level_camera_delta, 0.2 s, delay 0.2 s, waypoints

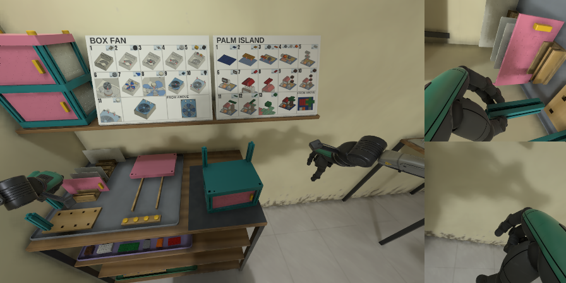R 388 434 382, -7 100 2, 29 0 96, 44, tips 15 6 125, 15 87 125, 6 43 75, -10 40 66, -21 39 60. L -591 472 298, -64 77 -5, 8 1 -100, 15, tips 15 -31 124, 24 -61 125, 7 -61 125, -10 -42 56, -22 -41 51. Base. Head -6 36. Camera 1426, 0 61 79, 100 0 0

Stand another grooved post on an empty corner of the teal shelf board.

R500500500500500500501t500500500i500501500m500500500r500500500l500500500 L629449507500531500486t501489497i499507498m500505498r500500500l501501501 B500500500
